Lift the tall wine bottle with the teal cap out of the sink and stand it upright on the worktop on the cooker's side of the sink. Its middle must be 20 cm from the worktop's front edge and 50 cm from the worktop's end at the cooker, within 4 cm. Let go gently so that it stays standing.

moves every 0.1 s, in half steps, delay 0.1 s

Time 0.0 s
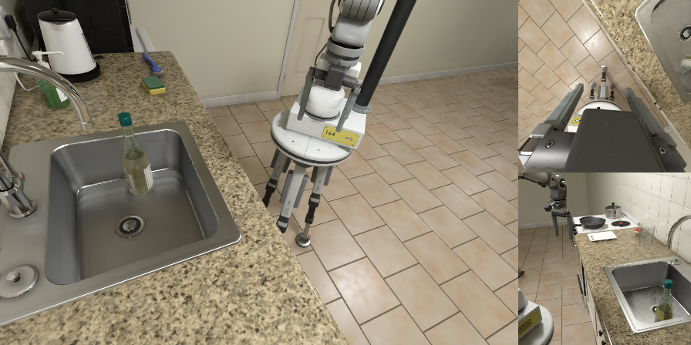C544 R546587382500600500405500533080e570501461

hold
R492502502498502500500
R477504506497504503500
R451508512494508508500
R428512516488514511500
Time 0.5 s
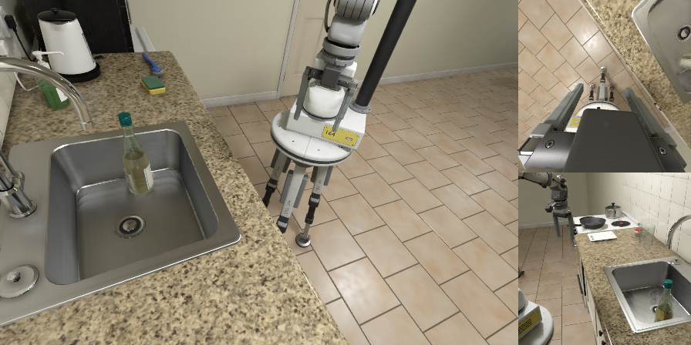C544 R539589383496600497407498537080e570501462

R407516523485520514500
R396516530483522516500
R389518533482522519500
R386520532482522519500
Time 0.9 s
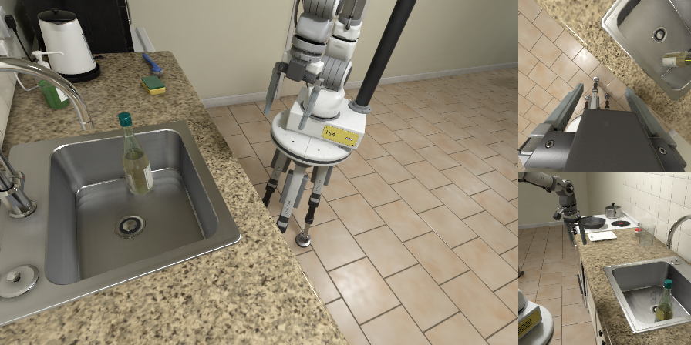C544 R521592389486598487413494549080e571501466

R384522530482524519500
R388522530482524519500
R388520530482522519500
R384520530482522519500
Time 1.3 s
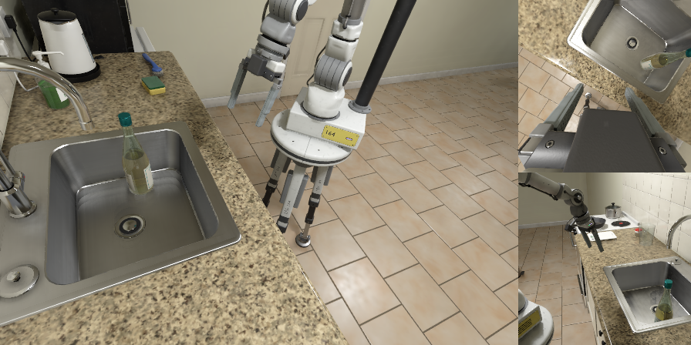C544 R497596395471593479424491564080e569501466

R381520529482524519500
R380520529482524519500
R380520531482522519500
R382518533482522519500
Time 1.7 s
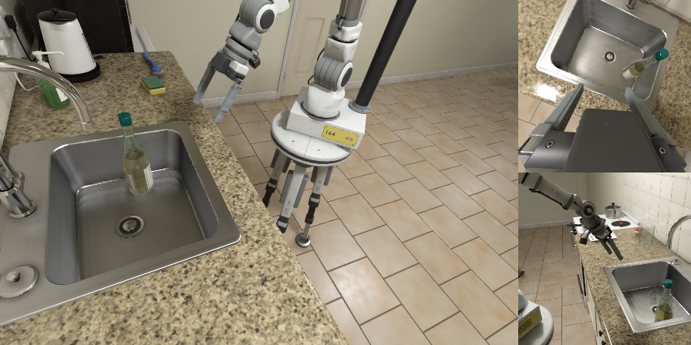C544 R472600401455585473436491577080e561502460

R384516532482524519500
R388518530482524519500
R388518530482522519500
R388518531481522517500
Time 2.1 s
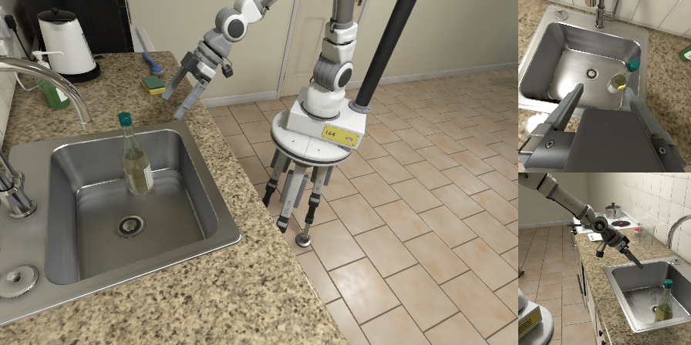C544 R449604408440575472451494587080e549505455

R396514530483522516500
R409512524485518514500
R434510516488512511500
R456508515492508508500
